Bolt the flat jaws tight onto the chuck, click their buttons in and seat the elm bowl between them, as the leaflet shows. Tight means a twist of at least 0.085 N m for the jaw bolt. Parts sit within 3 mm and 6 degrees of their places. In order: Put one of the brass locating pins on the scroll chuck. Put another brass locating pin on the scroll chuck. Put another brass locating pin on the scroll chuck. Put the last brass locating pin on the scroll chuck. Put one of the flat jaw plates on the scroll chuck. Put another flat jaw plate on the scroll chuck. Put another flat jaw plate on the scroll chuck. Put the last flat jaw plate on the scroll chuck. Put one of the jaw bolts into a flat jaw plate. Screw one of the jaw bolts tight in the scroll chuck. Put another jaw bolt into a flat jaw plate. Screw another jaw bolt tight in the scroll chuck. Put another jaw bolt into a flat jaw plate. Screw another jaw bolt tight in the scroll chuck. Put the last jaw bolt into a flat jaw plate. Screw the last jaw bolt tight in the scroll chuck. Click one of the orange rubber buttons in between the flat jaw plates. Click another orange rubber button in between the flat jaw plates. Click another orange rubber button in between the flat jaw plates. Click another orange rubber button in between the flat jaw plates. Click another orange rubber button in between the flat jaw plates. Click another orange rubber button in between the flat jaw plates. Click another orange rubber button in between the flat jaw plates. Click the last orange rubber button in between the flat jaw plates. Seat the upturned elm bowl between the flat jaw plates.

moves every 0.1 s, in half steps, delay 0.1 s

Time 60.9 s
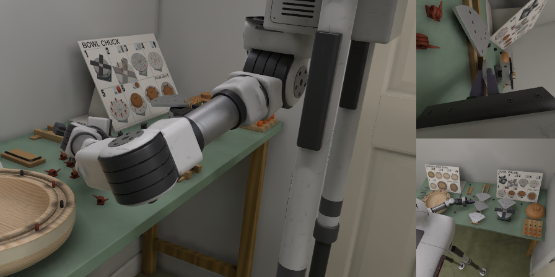C519 R443605532508534594502406534008e479564399

hold
hold
R500478500
R500456500
R500426500
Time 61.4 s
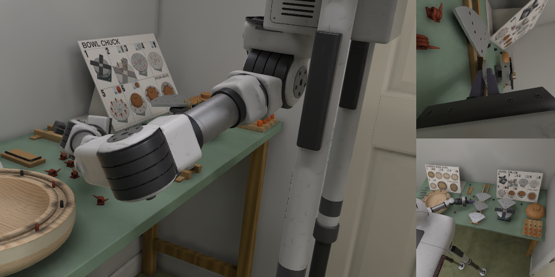C519 R443602532508534594502406534008e478561398

R500404500
R502392499
R502396499
R500416500
R500440500
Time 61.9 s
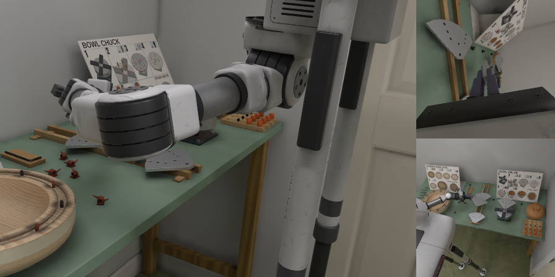C519 R443578532508534594502406534008e478544396

R500468500
hold
hold
hold
R500498500 B499499500
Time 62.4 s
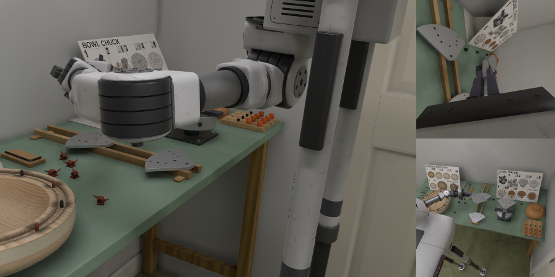C519 R443573532508534594502406534008e478542396

B498496500
B496491500
B493487500
B490483500
B487479500
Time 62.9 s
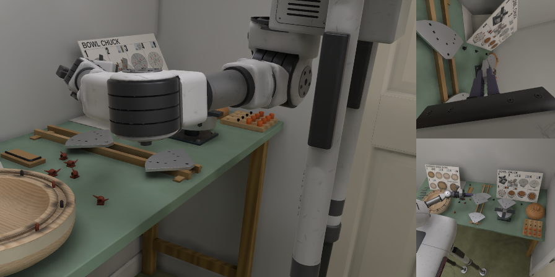C519 R448573535508534594502406534008e482542399

B485474500
R500498500502498499500 B483470501
B482467501
R502498499502500499500 B480465500
B478462500
